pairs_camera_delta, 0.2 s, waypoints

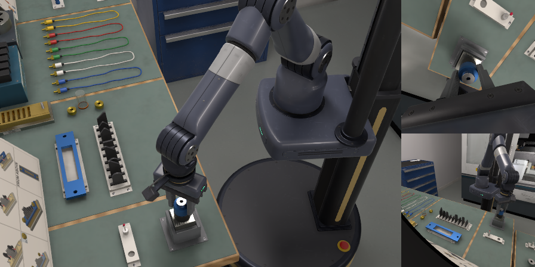R -45 169 1107, 0 66 75, -89 -34 30, 39. Base. Camera 1054, 0 -66 -75

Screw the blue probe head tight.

position x=+0 y=-1 z=+0 rotation rx=+0.0 ry=-0.2 rz=-0.1 grip=+8 | base forward=+0 left=+0 turn_left=+0.0
